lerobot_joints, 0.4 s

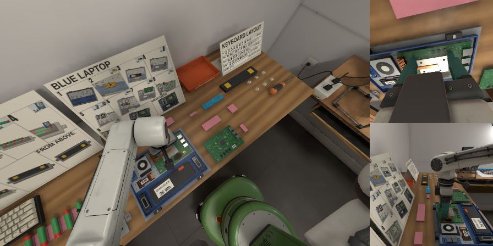R joints -89 77 116 113 -67 -73 -31, 620 171 37, 0 0 -100, 0 -100 0, 71. Torso joints 492. Base. Head -35 68. Camera 489 162 568, 31 -22 -93, -57 -82 0
{"j1.pos": -89.1, "j2.pos": 76.9, "j3.pos": 115.6, "j4.pos": 113.4, "j5.pos": -66.9, "j6.pos": -72.6, "j7.pos": -31.2, "grip.pos": 75, "t1.pos": 492.0, "forward.pos": 0.0, "left.pos": 0.0, "turn_left.pos": 0.0, "pan.pos": -35.0, "tilt.pos": 67.9}

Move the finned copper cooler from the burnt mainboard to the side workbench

{"j1.pos": -89.2, "j2.pos": 77.8, "j3.pos": 114.6, "j4.pos": 114.5, "j5.pos": -68.0, "j6.pos": -73.5, "j7.pos": -31.4, "grip.pos": 65, "t1.pos": 492.0, "forward.pos": 0.2, "left.pos": 0.0, "turn_left.pos": 0.0, "pan.pos": -34.9, "tilt.pos": 67.9}
